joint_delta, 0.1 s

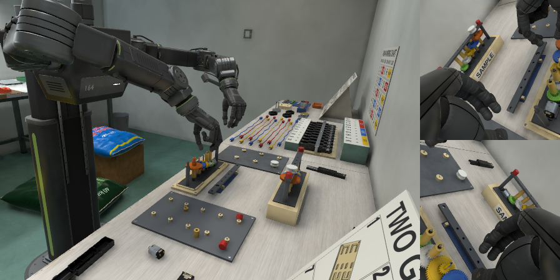R joints 102 29 -114 110 -126 52 -103, 521 -20 107, 1 2 -100, 92 38 2, 17, tips 13 24 105, 20 54 105, 5 54 105, -9 34 55, -18 33 50. L joints 82 57 -85 112 76 -53 27, 517 148 137, -8 -12 -99, -84 54 0, 18, tips 13 -24 104, 20 -55 106, 5 -55 105, -8 -34 55, -18 -33 50. Torso joints 660. Base. Camera 829 -677 377, -39 86 -33, 90 43 6

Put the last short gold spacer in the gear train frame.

R508554488493508505493501t500499500i500500500m500500500l500500500 Lt500500500i500500500m500500500r500500500l500500500 B500500500
